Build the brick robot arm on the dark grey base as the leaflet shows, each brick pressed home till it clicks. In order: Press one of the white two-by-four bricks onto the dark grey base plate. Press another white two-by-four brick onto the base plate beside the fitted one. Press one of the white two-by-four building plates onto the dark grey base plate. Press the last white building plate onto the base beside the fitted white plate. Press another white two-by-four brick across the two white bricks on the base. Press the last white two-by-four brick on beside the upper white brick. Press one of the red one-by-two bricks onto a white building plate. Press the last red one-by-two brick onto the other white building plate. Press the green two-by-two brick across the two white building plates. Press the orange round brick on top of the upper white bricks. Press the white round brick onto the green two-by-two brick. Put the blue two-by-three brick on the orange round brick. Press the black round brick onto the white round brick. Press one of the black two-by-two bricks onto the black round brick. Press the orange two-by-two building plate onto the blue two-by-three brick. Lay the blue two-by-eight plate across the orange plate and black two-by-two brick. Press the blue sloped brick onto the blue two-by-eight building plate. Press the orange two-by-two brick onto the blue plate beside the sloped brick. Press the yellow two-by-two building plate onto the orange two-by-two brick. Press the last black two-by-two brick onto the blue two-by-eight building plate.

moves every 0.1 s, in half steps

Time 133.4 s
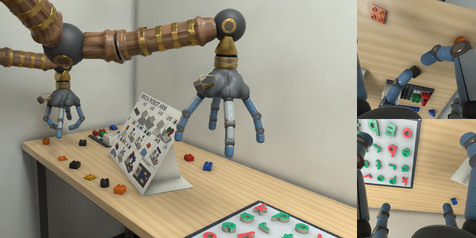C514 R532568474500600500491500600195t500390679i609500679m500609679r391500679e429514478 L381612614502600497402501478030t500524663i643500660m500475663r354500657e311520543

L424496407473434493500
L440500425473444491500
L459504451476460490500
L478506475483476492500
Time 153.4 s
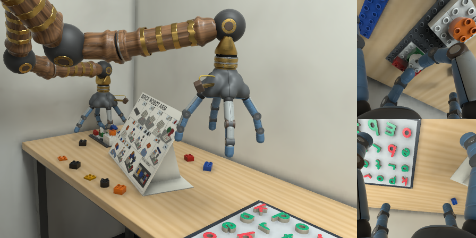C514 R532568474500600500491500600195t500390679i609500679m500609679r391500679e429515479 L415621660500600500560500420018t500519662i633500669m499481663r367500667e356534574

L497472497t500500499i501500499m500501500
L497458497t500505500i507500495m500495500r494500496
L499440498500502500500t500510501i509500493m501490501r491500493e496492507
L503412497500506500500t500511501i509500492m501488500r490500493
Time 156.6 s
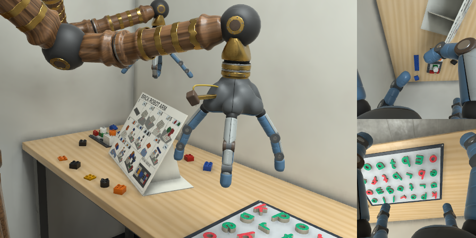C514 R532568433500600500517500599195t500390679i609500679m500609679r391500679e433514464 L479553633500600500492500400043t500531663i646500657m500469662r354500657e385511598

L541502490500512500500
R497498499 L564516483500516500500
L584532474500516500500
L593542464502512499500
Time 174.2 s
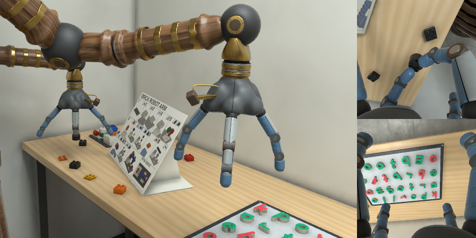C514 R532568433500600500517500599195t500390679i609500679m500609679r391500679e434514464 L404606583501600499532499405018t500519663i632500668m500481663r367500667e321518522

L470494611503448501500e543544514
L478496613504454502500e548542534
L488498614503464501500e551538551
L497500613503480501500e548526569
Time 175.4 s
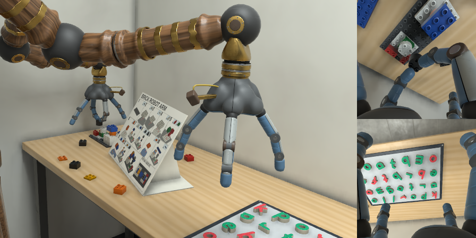C514 R532568433500600500517500599195t500390679i609500679m500609679r391500679e434514464 L413612656500600498562499422018t500519663i632500668m500481663r368500668e354524569

L524522541
L513512518
hold
L499498498
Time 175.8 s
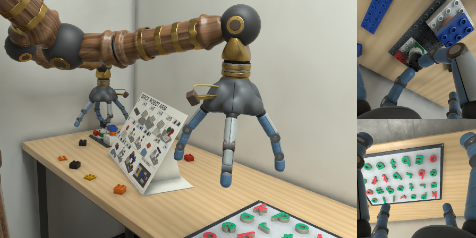C514 R532568433500600500517500599195t500390679i609500679m500609679r391500679e434514464 L415614659500600500562500421018t500519663i632500668m500481663r368500668e358523574

hold
L500500500
L501502502
L501506502
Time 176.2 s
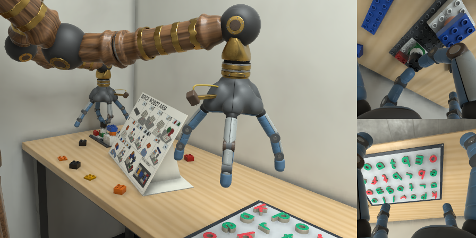C514 R532568433500600500517500599195t500390679i609500679m500609679r391500679e434514464 L415615660500600500561500421018t500519663i632500668m500481663r368500668e359524574

L500506500
L499502498
L496500498
L496500498
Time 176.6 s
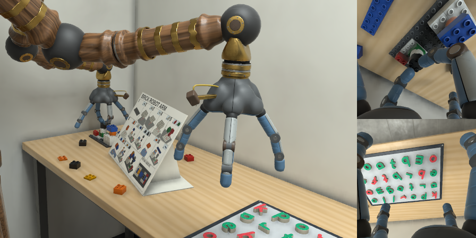C514 R532568433500600500517500599195t500390679i609500679m500609679r391500679e434514464 L416616660500600500561500421018t500519663i632500668m500481663r368500668e359524574

L496500498
L498502497500498500500
L499512498
L499520498
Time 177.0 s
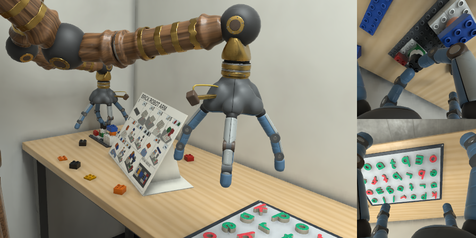C514 R532568433500600500517500599195t500390679i609500679m500609679r391500679e434514464 L415618660500600500562500422018t500519662i632500668m500481662r368500668e360524574

L499518498
hold
hold
L499504498t500497499i501500500m500504499r499500499
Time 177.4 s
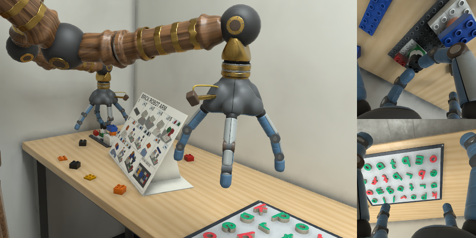C514 R532568433500600500517500599195t500390679i609500679m500609679r391500679e433514464 L415618660500600500562500422018t500519662i632500668m500481662r368500668e360524574

L499494498m500505499
L499492498t500499499i499500500m500502499r499500500
L497490499t500501499m500499499r500500501
L496480498t500502499m500498499r501500501
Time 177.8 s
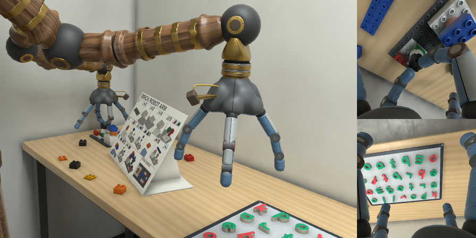C514 R532568433500600500517500599195t500390679i609500679m500609679r391500679e434514464 L416617660500600500562500422019t500519662i631500668m500481662r366500668e359524574

L497474495499498498500t500499499i501500500m500500499
L491472484499484498500t500503500i506500497m500497500r496500497
L480474474500468500500t500505501i508500494m500496501r491500493
L469478456500450500500i509500493m500496501r490500492
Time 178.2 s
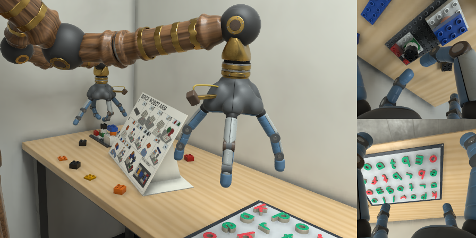C514 R532568433500600500517500599195t500390679i609500679m500609679r391500679e434514464 L413611656500600500575500434026t500523662i638500664m500478662r362500664e356525571

L459486438500436500500i508500494m500497501r492500493
L454496430500432500500i506500495r495500495
L453506428498432501500r497500497
L455520431498432501500i500500499r498500498
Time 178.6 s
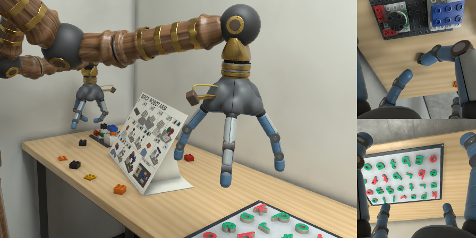C514 R532568433500600500517500599195t500390679i609500679m500609679r391500679e434514464 L403611641501600501598500480029t500524662i641500662m500476663r355500658e354536550

L459534438498434501500i503500497
L469542456498450501500i503500498
L483542475498470501500
L493526488498486501500i505500496
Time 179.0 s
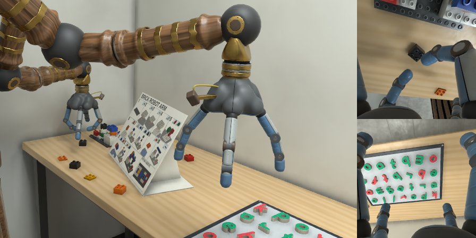C514 R532568433500600500517500599195t500390679i609500679m500609679r391500679e434514464 L398619633501600501599499513030t500525662i643500661m500476663r355500658e360544535

hold
hold
Li502500498
hold
hold
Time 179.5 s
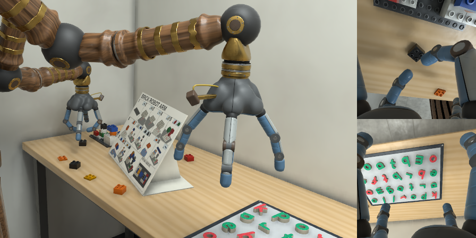C514 R532568433500600500517500599195t500390679i609500679m500609679r391500679e434514464 L398619633500600500599500513030t500525662i644500659m500476663r355500658e360544535

L496524498
L496546498e504500507
L498546497500500500500
L496536498
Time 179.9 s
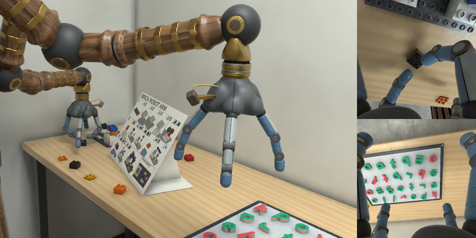C514 R532568433500600500517500599195t500390679i609500679m500609679r391500679e434514464 L397628633500600500599500513030t500525662i644500659m500476663r355500658e361545536

L499520498
L499504498
hold
Lt500498500i502500498m500503500
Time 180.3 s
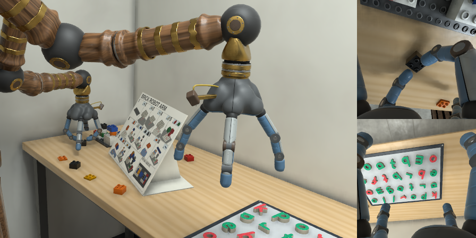C514 R532568433500600500517500599195t500390679i609500679m500609679r391500679e434514464 L398630633500600500599500513029t500524662i644500659m500476663r355500658e362545536

Lt500492500m500508500
Lt500499500m500501499
Lt500499500i501500499m500502499r502500502
Lt500496500i503500497m500504500r499500500
Lt500495501i503500497m500504501
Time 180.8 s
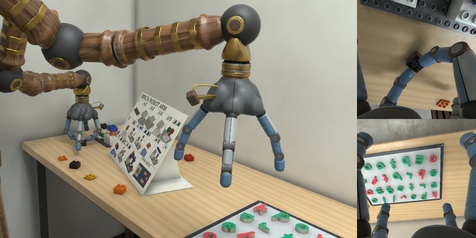C514 R532568433500600500517500599195t500390679i609500679m500609679r391500679e434514464 L398630633500600500599500513020t500520663i643500661m500480662r355500658e362545535

Lt500495500m500504500
Lt500499499i503500497m500502498r501500501
L496500498i501500499r502500502
Lr503500503
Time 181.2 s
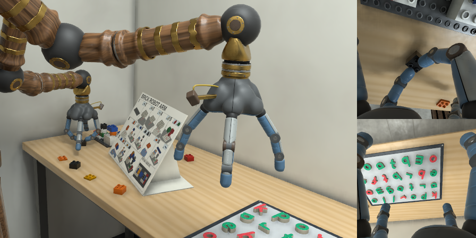C514 R532568433500600500517500599195t500390679i609500679m500609679r391500679e434514464 L397630633500600500599500513018t500518663i641500662m500481663r355500658e362545535

Li501500499
hold
hold
L501480502500506500500t500498498i501500499m500503498r502500502
L505458509500514500500i500500499r503500503
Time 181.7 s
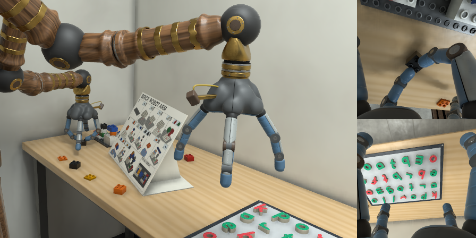C514 R532568433500600500517500599195t500390679i609500679m500609679r391500679e434514464 L398628633500600500599500512018t500518663i640500663m500481663r357500660e361545536

L514438524500530500500i500499500r504500503
L525428539500548500500i501500499
L532430551499558498500r502500502
L538440557499560498500r504500503
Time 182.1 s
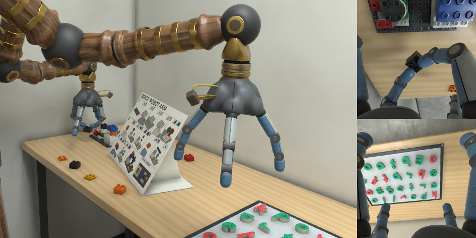C514 R532568433500600500517500599195t500390679i609500679m500609679r391500679e434514464 L403614641500600500598500478018t500518663i636500666m500481663r361500664e355537549

L538452561500560500500
L537464559502562499500r502500501
L535480556501560497500i503500497r502500501
L530496547501554497500r502500501
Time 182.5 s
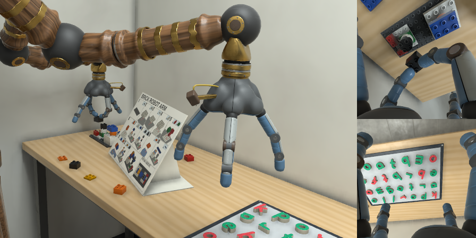C514 R532568433500600500517500599195t500390679i609500679m500609679r391500679e434514464 L412607655499600500577500436018t500518663i635500667m500481663r365500666e355526568

L519510533502540499500
L509520516502524499500
L502516503501510497500
hold
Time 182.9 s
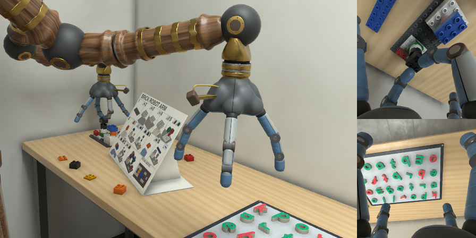C514 R532568433500600500517500599195t500390679i609500679m500609679r391500679e434514464 L416610660500600499561500421018t500518663i633500668m500481663r367500667e357522575

L496500498502500499500
hold
hold
hold
L498498501
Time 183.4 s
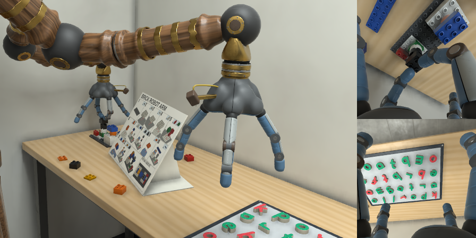C514 R532568433500600500517500599195t500390679i609500679m500609679r391500679e434514464 L415610660500600500561500421018t500518663i633500668m500481663r367500667e357523574

L499500503
hold
L499502498
L499504498
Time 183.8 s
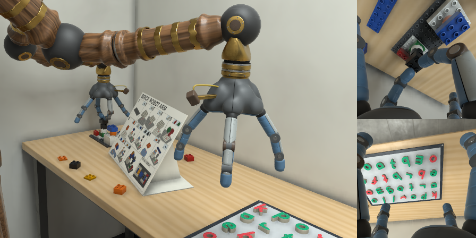C514 R532568433500600500517500599195t500390679i609500679m500609679r391500679e434514464 L416611660500600500561500421018t500518663i633500668m500481663r367500667e358523575

L499504498
hold
L496500498
hold
